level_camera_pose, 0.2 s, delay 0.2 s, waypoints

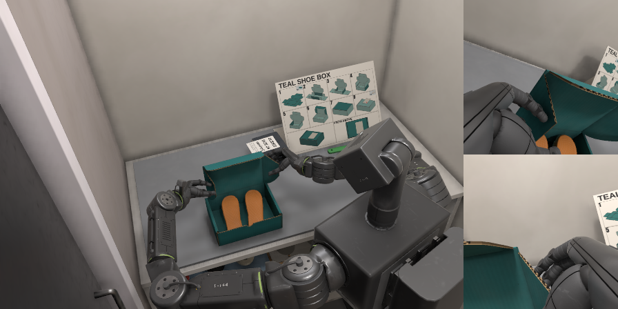R 39 1005 1061, -86 50 8, -5 -23 97, 38, tips 10 3 104, 18 62 106, 5 45 101, -11 61 102, -23 63 92. L -159 995 947, 88 40 24, 35 -23 -91, 49, tips 13 -18 104, 18 -62 105, 3 -97 104, -11 -61 102, -23 -63 91. Base. Camera 1203, -6 67 74, 100 9 0
R510751515414550508495477597038t500500500i500500500m500500500r500500500l500500500 L460749487588540524535477409049t500500500i500500500m500500500r500500500l500500500 B500500500

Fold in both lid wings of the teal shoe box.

R510751515414550508496477597032t499500500m500487491 L461749487588540525536477409049t500501500i500499500
